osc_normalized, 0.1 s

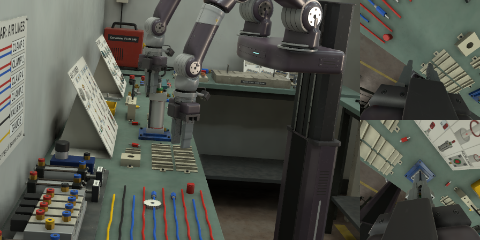R 475 -92 183, 0 0 -100, 69 -72 0, 12. L 473 339 111, 0 0 -100, 34 -94 0, 39. Base. Camera 931 1868 543, -27 -93 -22, -96 26 9

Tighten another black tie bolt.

[0.007, -0.010, 0.003, 0.001, 0.005, -0.352, 0.99, 0.000, 0.000, 0.000, 0.000, 0.000, 0.000, 0.18, 0.000, 0.000, 0.000]
